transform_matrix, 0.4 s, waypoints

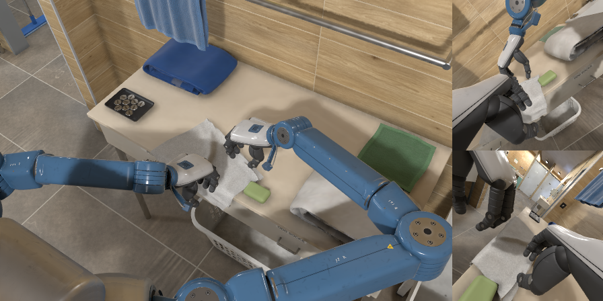R 638 -429 932, 14 12 -98, 70 69 18, 45, tips 21 33 176, 30 100 178, 6 99 178, -18 100 172, -39 103 155. L 515 -282 949, 4 -4 -100, -67 74 -6, 45, tips 21 -33 177, 30 -100 178, 5 -100 178, -18 -100 172, -39 -103 155. Camera -199 -312 2051, 62 -5 -79, -16 -98 -7
right matrix: -0.699 0.702 0.137 0.638 0.715 0.689 0.118 -0.429 -0.012 0.181 -0.983 0.932; gripper: 0.045; thumb: 0.021 0.033 0.176; index: 0.030 0.100 0.178; middle: 0.006 0.099 0.178; ring: -0.018 0.100 0.172; little: -0.039 0.103 0.155
left matrix: -0.742 -0.669 0.038 0.515 -0.670 0.741 -0.044 -0.282 0.001 -0.058 -0.998 0.949; gripper: 0.045; thumb: 0.021 -0.033 0.177; index: 0.030 -0.100 0.178; middle: 0.005 -0.100 0.178; ring: -0.018 -0.100 0.172; little: -0.039 -0.103 0.155

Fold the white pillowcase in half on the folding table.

right matrix: -0.701 0.701 0.130 0.632 0.713 0.690 0.125 -0.424 -0.002 0.180 -0.984 0.912; index: 0.029 0.101 0.178; middle: 0.006 0.100 0.178
left matrix: -0.742 -0.669 0.038 0.516 -0.670 0.741 -0.042 -0.282 0.000 -0.057 -0.998 0.949; gripper: 0.046; thumb: 0.021 -0.033 0.176; little: -0.039 -0.104 0.155
